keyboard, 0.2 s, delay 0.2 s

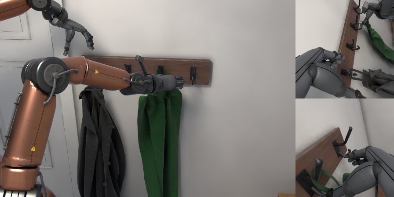R 74 504 1130, 11 37 92, 99 -1 -11, 81, tips 15 -9 104, 17 90 104, 3 89 105, -10 90 102. L -236 372 1083, 0 100 0, -78 0 -62, 81, tips 13 10 103, 18 -89 104, 3 -89 105, -11 -90 102. Camera 2098, 0 46 89, 100 0 0

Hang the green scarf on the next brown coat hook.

R> a2 r1 s4
